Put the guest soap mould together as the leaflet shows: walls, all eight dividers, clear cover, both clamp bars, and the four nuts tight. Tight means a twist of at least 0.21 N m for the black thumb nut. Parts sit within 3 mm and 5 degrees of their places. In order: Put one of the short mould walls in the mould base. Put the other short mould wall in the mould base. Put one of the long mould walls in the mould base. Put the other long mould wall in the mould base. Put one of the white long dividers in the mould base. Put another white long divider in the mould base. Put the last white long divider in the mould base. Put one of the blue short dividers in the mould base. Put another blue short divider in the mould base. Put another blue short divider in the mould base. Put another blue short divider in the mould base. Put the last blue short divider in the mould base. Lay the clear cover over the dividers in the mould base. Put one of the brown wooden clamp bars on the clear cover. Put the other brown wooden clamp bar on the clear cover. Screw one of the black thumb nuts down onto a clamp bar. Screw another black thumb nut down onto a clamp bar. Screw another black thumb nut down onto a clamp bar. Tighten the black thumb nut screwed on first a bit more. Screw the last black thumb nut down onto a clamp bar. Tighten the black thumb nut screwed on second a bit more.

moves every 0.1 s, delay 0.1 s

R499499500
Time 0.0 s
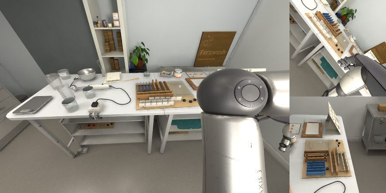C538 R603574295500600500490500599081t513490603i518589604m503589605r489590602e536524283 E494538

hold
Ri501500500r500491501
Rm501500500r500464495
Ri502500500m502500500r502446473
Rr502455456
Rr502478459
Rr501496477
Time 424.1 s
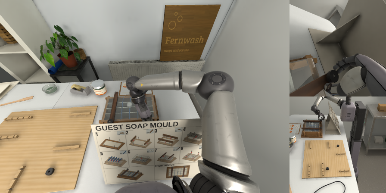C548 R503614311500600499556499417037t513515605i520564606m505564605r492534555e553548303 E494549

R499499498500437500500e474472490
R499499499500438499500
R499499498500447499500
R500499499500459500500
R500499499500476500500
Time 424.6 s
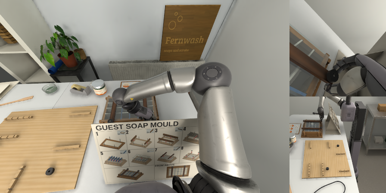C548 R503614311501600499599499490037t513515605i520564606m505564605r492534555e544540301 E494549

R500499500
R499499499500497500500
hold
hold
Rt499504500i500495500m500496500
Rt499505500i500494500
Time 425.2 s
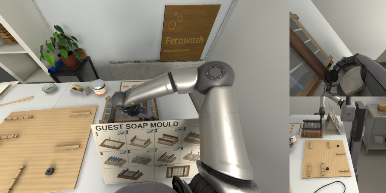C548 R502614311501600499600499505037t513515605i520564606m505564605r492534555e544539300 E494549

R499500500t500505500i500494500m500495500
Rt500505500i500494500m500496500
Rt500505500i500499500m500496501
R499500499t500505500m500496500
R499500499t500505500i500500499m500495500
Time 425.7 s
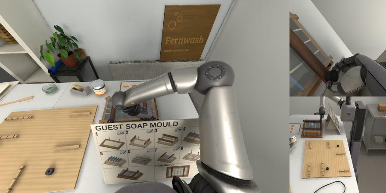C548 R502614311501600499600499505024t513521605i520558606m505558605r492534555e544539300 E494549

Rt500506498i500493498m500497498
Rt501516495i499487497m500492497r500500498
Rt502521492i498485496m500490495
Rr500500497
Rm500490496
Rr500500498
Rr500500498
R499500499500501500500t502521492i498486496r500500498
R499500499500507500500
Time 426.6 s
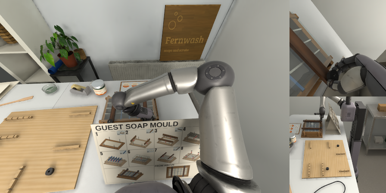C548 R502614311501600499600499505020t513524604i520556605m505556605r492534551e544539300 E494549

R499500499500515500500t502522492m500490496r500500498
R499499499500527500500t502523491i497485495m500489496r500501498
R499499499500537500500
R500500499500549500500t504525490r500501498
R500500499500558500500t504526489i497483495m499488495
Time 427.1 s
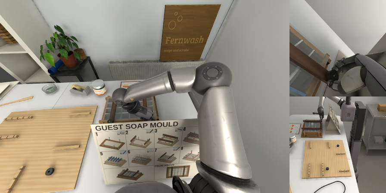C548 R502614311501600499599499484019t512524604i521556605m505556605r492535549e544540301 E494549

R500500499500564500500t505527489r500501499
R500500499500566500500t505529487i498482494m499487494
R499500498500566500500
R499500498500566500500i497483494
R499499498500566500500m500488495e544507492
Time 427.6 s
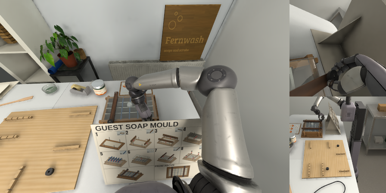C548 R503614311500600499543499410018t512524604i522555606m504555604r492536547e551543301 E494549

R500499498500566500500e554515489
R499499498500566500500
R499500498500565500500e555513478
R499500498500559500500
R499499498500551500500
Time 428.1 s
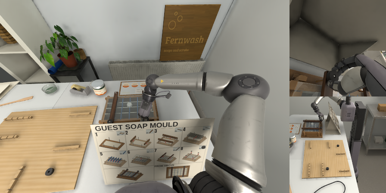C548 R503614311499600499457499410019t511524604i520555606m504554604r492536547e571546296 E494549

R498499498500539500500
R498499498500529500500t508530487
R498499498500517500500
hold
hold
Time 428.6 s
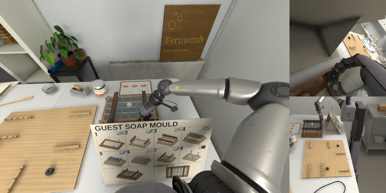C548 R502614311499600499410499456019t511524604i520555606m504554604r492536547e581546288 E494549

hold
R499499499500500500500
hold
hold
hold
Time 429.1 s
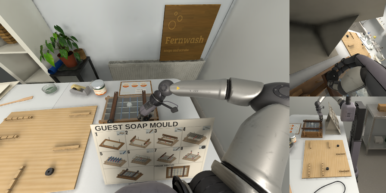C548 R503614311498600499409498459019t511524604i520555606m504554604r492536547e582546288 E494549

R499499499500500500500
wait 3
Rt507529488m500490496
R499499498501499500500t504515496i499492498m500495498
R498500497501498499500t500499500i500501500m500501500
R498500497501492499500t500498500i500502500m500502500
R499500497501485500500t500498500i500503500m500503500
R499500498500475500500t501498500i500504500m500504500
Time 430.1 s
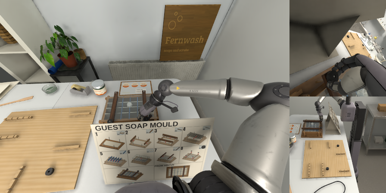C548 R503614311499600500409499457021t511522604i520556606m504555605r492536547e582545288 E494549

R500500499500465500500t501493500i500507500m500509501r500499502
R499499500500454500500t502493500m501507501r500498505
R498499500500446500500t501495500m501504501r500498506
R498499500500441500500t501499500i500501500m501501500r500499505
R498500500500439500500t500501500r500500504
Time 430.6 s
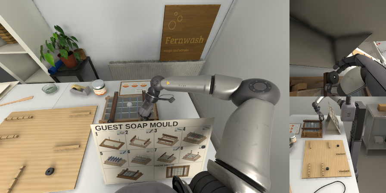C548 R503614311499600500445499416037t512514604i520564606m505564605r492534551e573548296 E494549

R499499499500438500500
R499499499500438500500
R499499499500438499500
R498499499500438499500
R498500499501438500500e470490502
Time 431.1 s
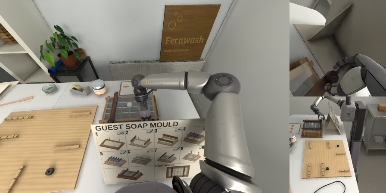C548 R503614311499600499533499406037t513515604i520564606m505564605r492534555e556549303 E494549

R499500499501439500500e471476494
R499499499501439500500e473466487
R500498498500440499500e479466485
R500498498500448499500
R500499499499460499500
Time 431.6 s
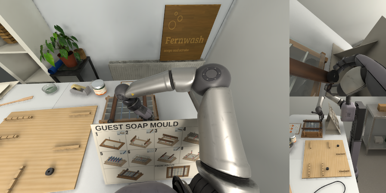C548 R503614311500600500595500468037t513515604i520564606m505564605r492534555e544540301 E494549

R500500500500476500500
hold
hold
hold
hold
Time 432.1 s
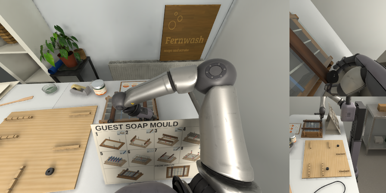C548 R503614311501600500600499505037t513515604i520564606m505564605r492534555e543537299 E494549

hold
Rt500505500i500494500m500495500
hold
Rt500505500i500493500m500495500
Rt500504500i500493500m500495500
Rt500504500i500493500m500495500
Rt500504500i500498499m500495500
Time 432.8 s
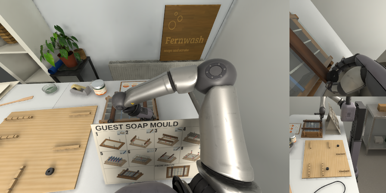C548 R503614311501600500600499505026t513519605i520558606m505559605r492534555e543537299 E494549

Rt500501500i499497499m500499500
Rt501512497i499491498m500495498r500500499
Rt502523492i498485496m500490495r500500497
Rt503531487i497482493m499485493
R499499499500504500500
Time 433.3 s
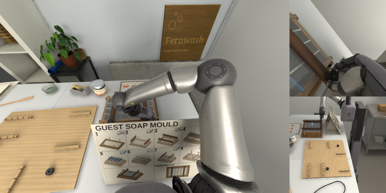C548 R503614311501600500600499505020t513522604i521554606m505555605r492534554e543537299 E494549

R499499499500511500500i497481493m499485494r500500498
R499499498500521500500r500500498
R499499498500532500500r500500498
R499499498500543500500
R499499498500554500500i495483494m500484493r500500498
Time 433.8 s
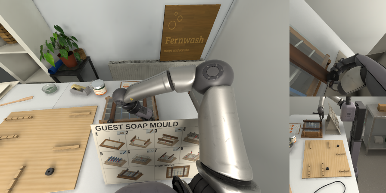C548 R503614311501600499598499478018t512523604i522552606m505555605r492534551e543538299 E494549

R499499498500561500500
R499500498500565500500t505530487i495483493r500501498
R499500498500566500500
R499499498500566500500
R498499498500566500500t506530487m498485493r500501499e544512496
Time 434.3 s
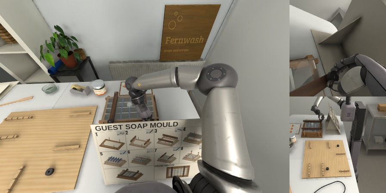C548 R503614311500600499543499410019t511522604i521552606m507555605r492535548e548541301 E494549

R498499499500566500500e553518493
R499499499500567500500e559523489
R499499499500567500500
R499499499500563500500
R499499499500555500500e542503475
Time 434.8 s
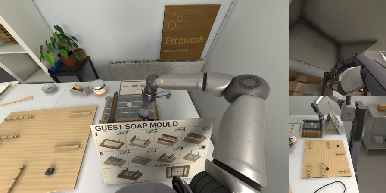C548 R503614311500600500448500414018t513523604i521552606m505554605r492536547e569547297 E494549

R498499499500545501500
R498499499500534501500
R499499499500523501500
hold
hold
